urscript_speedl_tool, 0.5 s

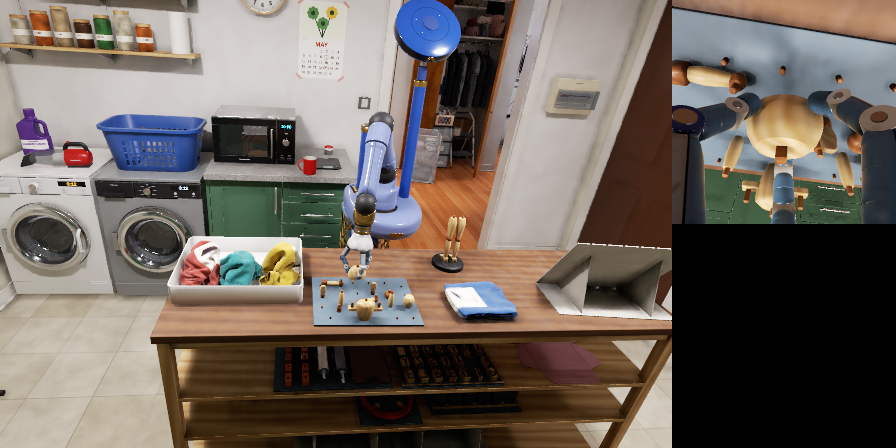R 127 788 1229, -4 99 -15, 95 -1 -30, 46, tips 0 -30 146, 27 15 146, -27 15 146. Base. Camera 860, 3 44 90, 100 -7 0

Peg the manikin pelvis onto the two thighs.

speedl(in_tool([0.000, 0.002, -0.005, 0.00, 0.00, 0.00]), a=5)
rq_move(199)
set_thumb([0.000, 0.000, 0.000])
set_index([0.000, 0.000, 0.000])
set_middle([0.000, 0.000, 0.000])
set_base([0.000, 0.000, 0.000])
